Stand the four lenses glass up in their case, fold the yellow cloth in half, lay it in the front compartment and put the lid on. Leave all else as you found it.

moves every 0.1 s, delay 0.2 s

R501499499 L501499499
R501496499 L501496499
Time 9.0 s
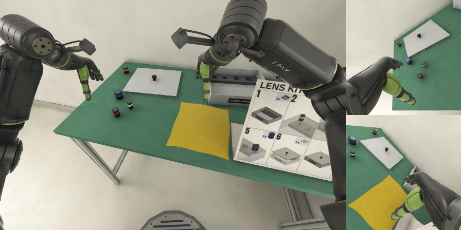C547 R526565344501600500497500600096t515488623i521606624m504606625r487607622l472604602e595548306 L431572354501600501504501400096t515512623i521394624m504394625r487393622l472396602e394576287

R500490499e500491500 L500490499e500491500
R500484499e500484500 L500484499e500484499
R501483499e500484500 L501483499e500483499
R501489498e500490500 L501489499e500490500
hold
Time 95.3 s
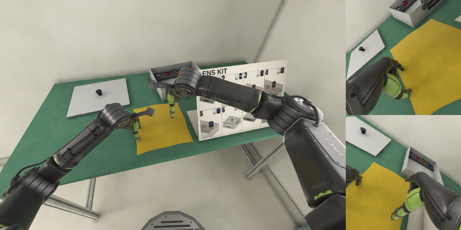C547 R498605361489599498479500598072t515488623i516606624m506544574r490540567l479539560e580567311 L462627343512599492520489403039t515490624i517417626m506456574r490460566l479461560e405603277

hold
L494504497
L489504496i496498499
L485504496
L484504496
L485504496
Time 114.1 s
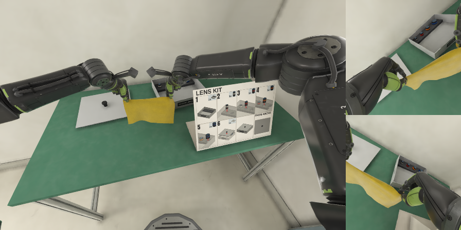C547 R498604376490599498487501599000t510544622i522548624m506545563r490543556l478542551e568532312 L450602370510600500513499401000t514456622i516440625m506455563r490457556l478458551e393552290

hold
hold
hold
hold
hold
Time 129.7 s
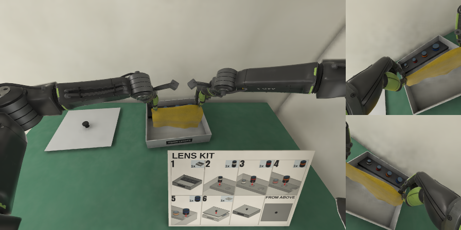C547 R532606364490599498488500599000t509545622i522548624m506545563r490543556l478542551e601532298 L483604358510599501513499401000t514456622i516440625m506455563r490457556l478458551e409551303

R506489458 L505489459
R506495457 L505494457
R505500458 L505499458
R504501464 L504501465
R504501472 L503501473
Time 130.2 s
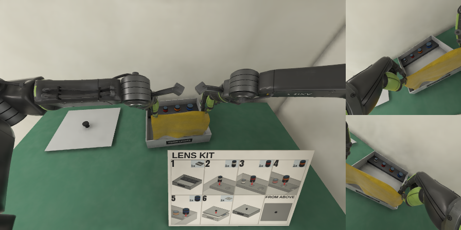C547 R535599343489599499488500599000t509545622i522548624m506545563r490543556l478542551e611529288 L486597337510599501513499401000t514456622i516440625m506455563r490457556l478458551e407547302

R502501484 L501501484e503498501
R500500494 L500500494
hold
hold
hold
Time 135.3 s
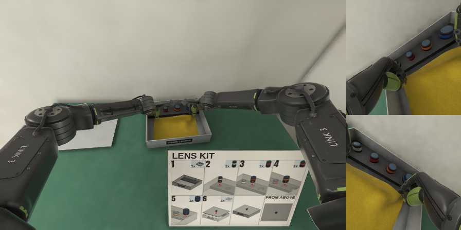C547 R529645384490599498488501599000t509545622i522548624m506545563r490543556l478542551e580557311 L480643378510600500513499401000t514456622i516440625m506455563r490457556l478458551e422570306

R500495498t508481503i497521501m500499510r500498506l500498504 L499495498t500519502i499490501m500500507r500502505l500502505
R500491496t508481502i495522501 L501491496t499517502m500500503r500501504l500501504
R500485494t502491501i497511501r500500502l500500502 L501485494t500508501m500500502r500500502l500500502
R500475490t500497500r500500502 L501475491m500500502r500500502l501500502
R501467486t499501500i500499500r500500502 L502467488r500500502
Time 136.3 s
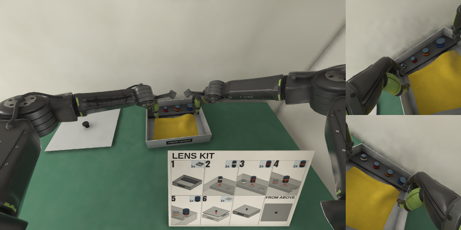C547 R530625376490599498488501599017t515524624i515570625m506543574r490541565l479539559e589543307 L481623370510600501513499401017t515476625i515431625m507457574r490459565l478461559e415560305

hold
hold
L500499499
R499499498
hold
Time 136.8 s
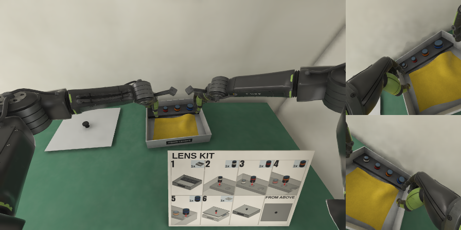C547 R531620373490599498488501599017t515524624i515570625m506543574r490541566l478539559e592539305 L482618367510600500513499401017t515476625i515431625m507457574r490459565l478461560e413557304

hold
hold
L500499498
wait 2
L499499499
R498506499501501501500t500488500i500512500 L500504501501501499500t500510500i500490500
R494518499503502503500t500485500i500515500 L502514506502502498500
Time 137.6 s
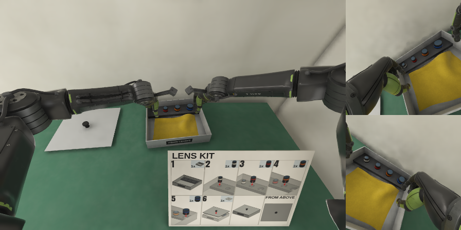C547 R531620373490599498488501599017t515524624i515570625m506543574r490541566l478539559e592539305 L482618366510600500513499401017t515476625i515431625m507457574r490459565l478461560e413557304

R492528500504503503500 L503523510504502498500
R492532500504504504500 L504528511505503497500
R494531500504503503500i500501500 L503528510504503497500e506517500
R497527499 L502525506503501498500e508515501
R499523499501501501500 L502521503502500499500e507513500
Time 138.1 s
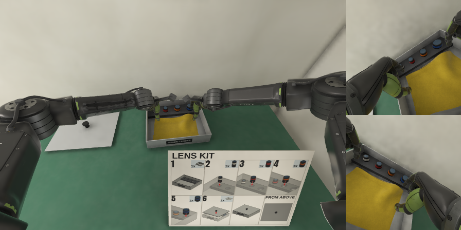C547 R527633373485599503493495600039t515510624i515584625m506543574r490541566l478539559e591551307 L483629371514599505508504400032t515485625i515421625m507457574r490459565l478461560e415565304

R499523499 L501520500
R499522499 L500519500501500500500
R500520499 L499520499
R500513499 L499519499
R500505499 L500516498
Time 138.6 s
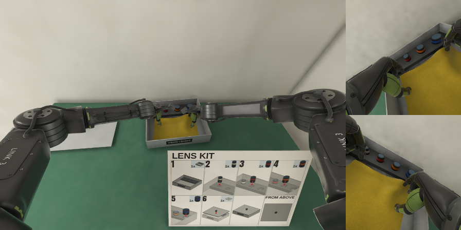C547 R526647373484599505494494600039t515509624i515584625m506543574r490541566l478539559e588561308 L484641373515599507508506400032t515485625i515421625m507457574r490459565l478461560e417572304

L500511498
hold
hold
hold
hold
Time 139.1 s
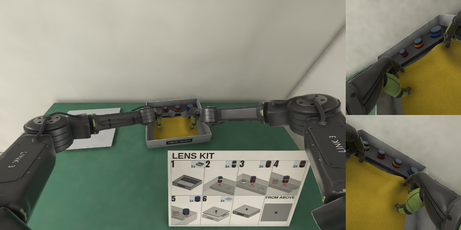C547 R527649373484599505494494600039t515509624i515584625m506543574r490541566l478539559e588562308 L484648373515599507508506400032t515485625i515421625m507457574r490459565l478461560e419576303

hold
R498498499 L499499500
hold
hold
L500499499
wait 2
R500500498 L500501499
R499502499 L500502499
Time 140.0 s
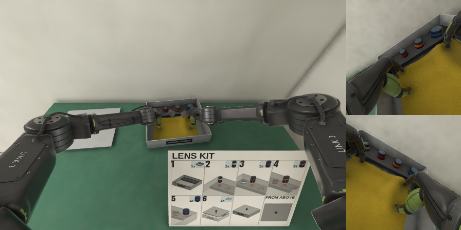C547 R526649374484599505494494600039t515509624i515584625m506543574r490541566l478539559e588562308 L484648373515599507508506400032t515485625i515421625m507457574r490459565l478461560e419576303

R499503499 L500502499
R499502499 L501502499
R499502499 L501503498
R499503499
hold
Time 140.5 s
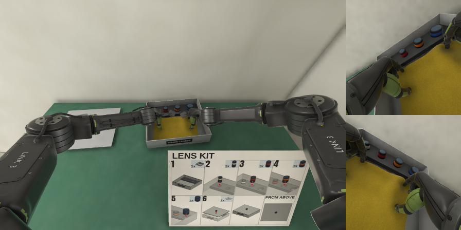C547 R526650374484599505494494600040t514509624i515584625m506543574r490541566l478539559e587563308 L484649374515599507508506400032t514485624i515421625m507457574r490459565l478461560e419576303

Lt501501500
Rt501501500
Lt502501500
R500502499 L500502500t502501500
R500502503t502501501 L499502503
R499502507 L499502505t502501500
R499502510t502504501 L499502507
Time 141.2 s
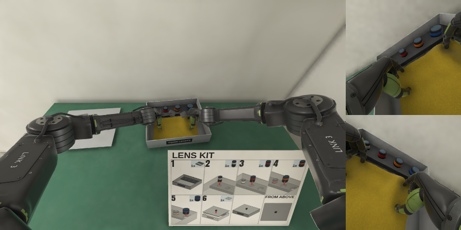C547 R526651374484599505494494600040t514508624i515584625m506543574r490541566l478539559e586563309 L484649374515599507508505400033t514486624i515421625m507457574r490459565l478461560e420576304

R499502510500500500500t501507500i500497500 L499502508500500500500
R500503507497499499500t501514500i501491500m500500498r500500498l501500498 L499502506497500500500t501494500i500504500
R500502504496499499500t501521499i501485499m500500497r500500497 L499501503495501500500t501489500i501508499m500500498r500500499l501500498
R500501502498500500500t500523499i501485498m500500497l501501497 Lt500484499i501512498m500500497r500500497
R500500500499500500500t500516499m500500497r500500497 L499500500m500500497l501500497
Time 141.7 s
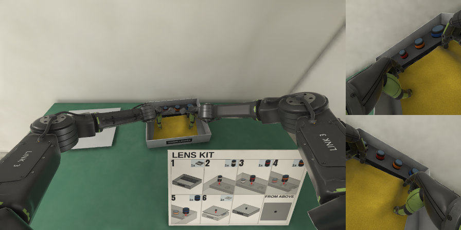C547 R525651378484599501493498600044t515503624i515581625m506543574r490541566l478539559e583562311 L484649377515599504507503400037t515491624i515421625m507457574r490459565l478461560e422576305

R501500499t500509499i500495499m500500497r500500497l501500498 Lt500491499i500504500m500500497r500500497
Rm500500497l500500498 Lm500500497r500500497l500500498
Ri500500501m500500497r500500497l500500498 Lt500498500m500500497l500500498
Rt499501500i499501501r500501498 Lr500499498l500499498
Rt499500500m500501500r500501499 Lt500499500i500499500r500499500l500499500
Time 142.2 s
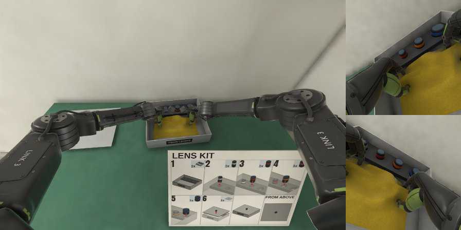C547 R526651378484599498493500600017t516523624i516567624m506543568r490540561l479540555e581561311 L484649377515599501506500400019t515478624i516432624m507456569r490459561l479461556e422576305

Rm500500502r500501501l500500501 Lm500500501r500500501l500500501
Rr500500502l500500502 Li499499501m500500502r500500502l500501502
R500495499i500502501m500500503r500500503l500500503 L499494500t499500501i499499501m500500503r500501502
R500487498t500500501r500499503 L500485499m500500503r500500502l500500502
R500479494m500500503 L501478493500499499500r500500502
R502474488501499500500t500494501i500508500m500499503r500499503l501499503 L502475484500498499500t500508500i500490500m500500502r500500502l500500502e489487500
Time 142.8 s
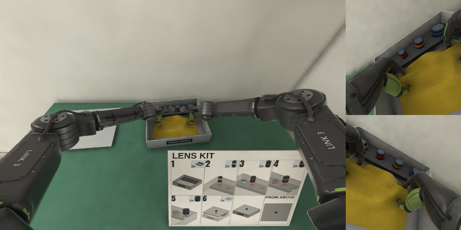C547 R526650378484599499493500600018t515523624i515568625m507543570r490541562l478540556e582559310 L484648377515599501507500400019t515478624i515431625m507457570r490459562l479461556e422574304

R503480479501498500500t500487500i500515500m500500502r500500502 L502482473500497500500m500500502r500500502e487490498
R505492469500497499500m500500502r500500502l500500502 L504493465500497500500m500500502e488497496
R505500469500497499500 L504500466500497500500r500500502l501500501
R504501476500498500500 L503502473500497500500
R502501485 L502502483
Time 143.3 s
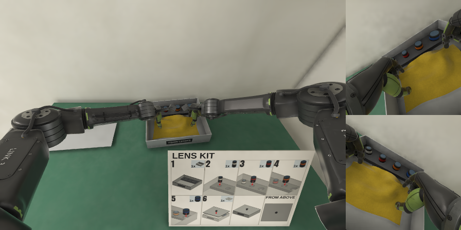C547 R527641370485599499490499600035t515513625i515582626m507543573r490540565l479539559e590554307 L485640367516599502511500401031t515485624i515421626m507457573r490459565l478461559e416570303

R501500494499499500500
L500499498
R499499499
hold
hold
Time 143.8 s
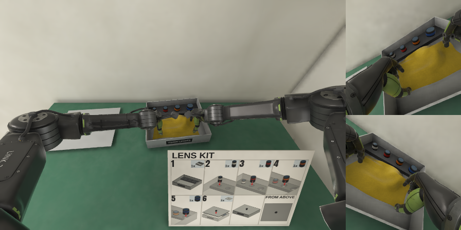C547 R528642363485599498488500599039t515510624i515584625m507543574r490540566l478539560e595554305 L486641359516599502513500401032t515486624i515421625m507457574r490459566l479461559e414572302

R500504499502501500500t500508500i500493500 L499503500501500500500t500494500i500505500
R500508499t500503500i500498500 L499508500502500500500
R501510499502501501500t500508500i500493500m500500499r500500499l501500499 L499510500503500501500t500494500i500505500
R500509499503501501500t500504500i500495500m500501501r500500501l501500500 L498510500503501501500t500498500
R501510498503501500500 L498509500t501493499i501508499m500500499r500500498l500500499
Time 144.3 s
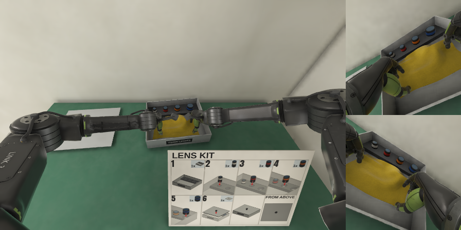C547 R528644363484599501489498599032t515514624i515580625m507543574r490540566l478539560e595556305 L486643359516599504513502401026t515481625i515425626m507457574r490459566l479461559e414573302

R500508499502501500500t500503500i500495500r500500501 L499508500502500500500t500498499i500504499m500500501r499500500l500501500
R500504499t500504500 L500505499t501492498i501509498m500500499r500500498l500500499
R500501499501501500500t500504499i500495499m500500499r500500499 Lt499502501i499497501m499500501r500500501l500500501
Rt501511498i501488498m500500497r500500497l500500498
Rt500502500i500497500m500499500r500500499l500499500 Li499495501m500500501
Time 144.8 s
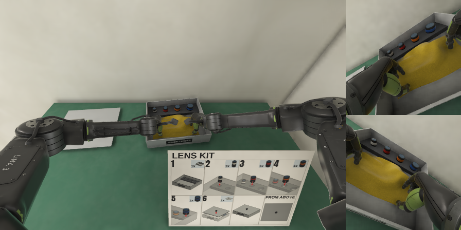C547 R528649363484599504490494599023t515520624i515573626m507544575r490540566l479539560e595562304 L486647360515599507513505401015t516475623i516433624m507457573r490460565l479461559e414577301

Rt500498501i500503501r500500501 Lt500502500
R499500499i499507501l500500501 L500500500
R499502499 L500501500
R499502499 L500502499
R499502499 L500502499
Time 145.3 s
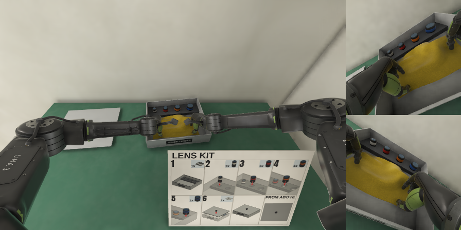C547 R528649363484599505491494599021t515522625i515572625m507543574r490540566l479539559e595563304 L486648360515599507513505401022t515479624i515428625m507457574r490459566l479461560e415577301

R499502499 L500502499
R499502499 L500502499
hold
L500501499
hold
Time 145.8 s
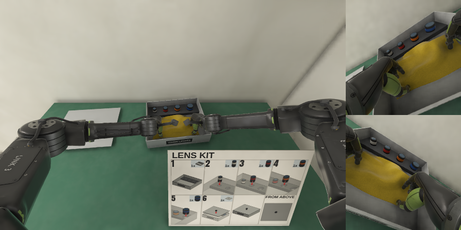C547 R528650364484599505491494599021t515521624i515572625m507543574r490540566l479539559e594563305 L486649360515599508513506401021t515479624i515428625m507457574r490459566l479461560e415578301

hold
hold
hold
L500502499t501500500
hold
hold
Rt501501500
hold
Lt502500501
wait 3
R499502502 L499503503t502500500
R499502506500499500500 L499503506
R499502505497499500500 L499503505497500500500
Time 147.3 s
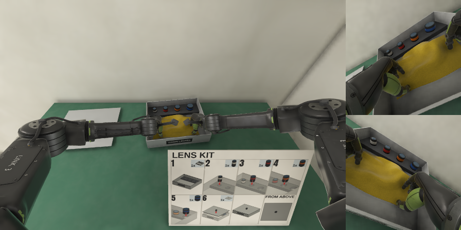C547 R528650364484599504491494599022t515520624i515572625m507543574r490540566l479539559e594563305 L486649361515599507512505401023t514480625i515428625m507457574r490459566l479461560e415578302

R500501503495499499500 L499502503495501500500
R499501502496499499500t501504499 L499501502497501500500t503494499
R499500501499500500500t501505499
Lt501495499
Rt500503500 Lt499499500i500497501
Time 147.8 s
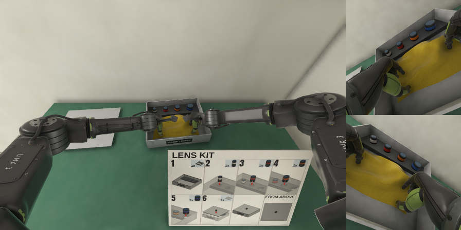C547 R528651366485599498489500599022t516520624i515571625m507543574r490540566l479539559e591560307 L486649363515599502511500401021t516479624i515430625m507457574r490459566l479461560e416577302

Rt499500500 Lt498501500
Rt499503500i500496500 Lt498497500i500503500
R500500499 Li500505500
hold
Rt500504500i500495500 Lt500496500i500505500
Ri500495500 L500501498i500506500
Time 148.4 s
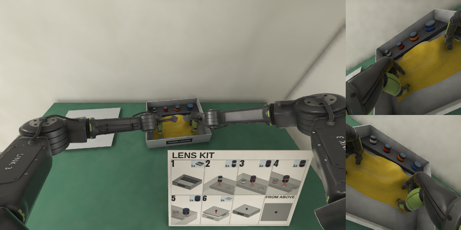C547 R528651366484599499490500599017t515524624i515569625m507543574r490540566l479539559e591561307 L486649362515599502511501401017t515476624i515431625m507457574r490459566l479461560e416577302

Ri500495500 Lt500497500i500506499
R500501499t499504500i500494500 Lt500496500i501507499
Rt499504500i500494500 Li501507499
Ri501493500 Lt500496500
Rt500505500i501491499 Lt500495500i500504500
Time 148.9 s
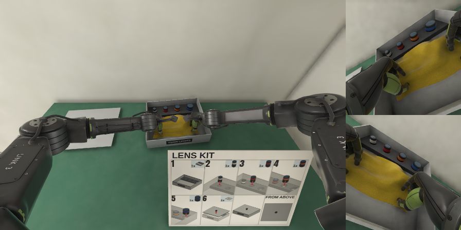C547 R528651366484599499490499599012t516527624i515565626m507543574r490540566l479539559e591561306 L486649363515599502511501401011t515472624i515436625m507457574r490459566l479461560e416577302

Rt500505500i501496499 Li500504500
Rt500505500 Lt500494500i500504500
Rt500506500i500499499 Lt500493499i501505500
Rt500506500 Lt500492499i501505500
R500501499t500507500 L499501500t500498499i500506500
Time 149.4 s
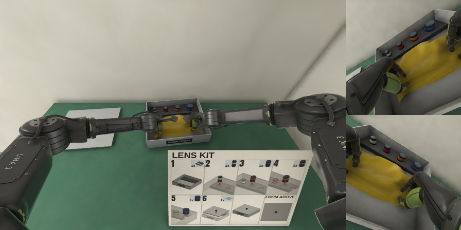C547 R528651366484599499490499599005t515532625i516561626m507543574r490540566l479539559e591561307 L486649362515599502511500401006t515470625i516442626m507457574r490459566l479461560e416577302

Rt500504499i500498500 Li500506499
R500501500t501516495i502486496m500500498r500500498l500500499 Li501507498
Rt503528488i505474489m500500497r500500497l500500497 Lt500497499i500503499
R500500499t504533484i506469484m500500497l501500497 Lt501485496i502512496m500500499r500500498l500500499
Ri506473485m500500497r500500497 Lt502474491i504521490m500500497r500500497l500500497
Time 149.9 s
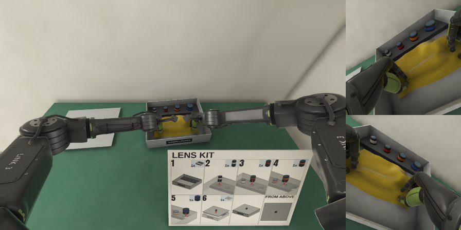C547 R528650366484599499490500599000t515539624i516555625m507543573r490540565l479539559e591561307 L486649363515599502511500401000t515468625i517450625m507457574r490459566l479461560e416577302

Rm500500497r500500497l501501498 L499500499t504467485i506529483l501500497
Rm500500497l500500498 Lt504466485i506529483m500500497r500500497
Rm500500497r500500497l500500498 Lm500500497r500500497l501499497
Ri506472485m500500497r500500497l500500498 Lm500500497
Rt504529485m500500497l500501498 Lt504465484i506530482m500500497r500500497
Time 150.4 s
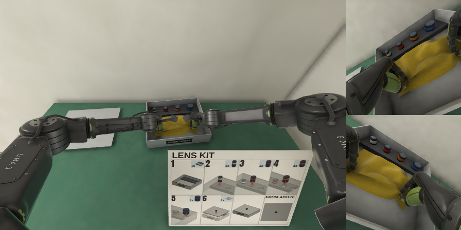C547 R528650366484599499490499599000t515540624i516555624m507543569r491540561l479540555e591561306 L486649362515599502511500401000t515466624i517452624m507457571r490460563l479461557e416577302

Rt503527487i505474487m500500497r500501497l500501498 Lt504467485i506529483m500500497r500500497l500500498
R501496499t503524489i505477489m500500497l500501498 L499496499t503471488i505526486m500500497l500500498
R501491499t503522491i504479491m500501498r499501498 L499490499t503473490i505524488m500500497r500499497l500500498
R500483499t502520492i503481492m500501498r499501499l500501499 L499483499t502475491i504522489m500500497l500499498
R499476498t502519492i503482492 L499477499m500499498r499499498
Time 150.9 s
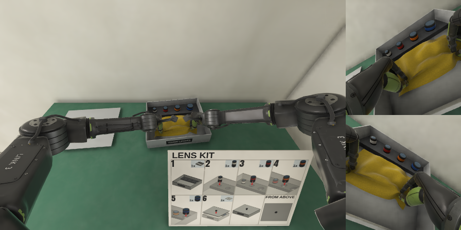C547 R528650365484599499490500599000t515540624i516555624m507544565r491541557l479541552e592560306 L486649362515599502511500401000t515465625i517452625m507457566r491460559l479460553e416576302

R499472498t501519492m500501499r500502499 L499473499t503475491i504520490r499499499
R500473499t500518493i496484493 L500472499t503476491m500499499l500499499
R500482499t504513495i493490495 L500483499t503477492i504519491r500498499e500489503
Rt506509497 L500494499
Ri501488494 Li504519491
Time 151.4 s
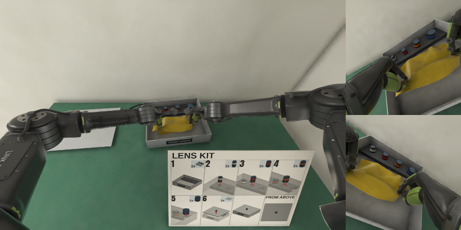C547 R528638365484599499490499599000t511548621i524549623m507545563r490543556l478542551e594552305 L486637362515599502511500401000t515465625i517452625m507456563r490458556l478459551e413571302

L500499499t503478492
Rt511508498
Ri502489495
hold
Lt504482493i503516492
